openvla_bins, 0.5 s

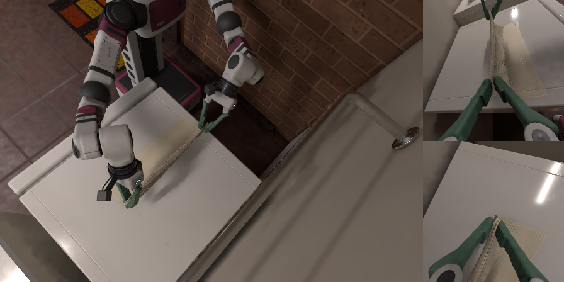R -220 161 707, -5 77 63, -85 -37 38, 2. L -21 -43 804, -50 83 25, -81 -55 19, 2. Camera 1669, 13 -33 -93

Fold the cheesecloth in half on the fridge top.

139 144 139 129 130 132 0 139 143 141 122 124 117 0
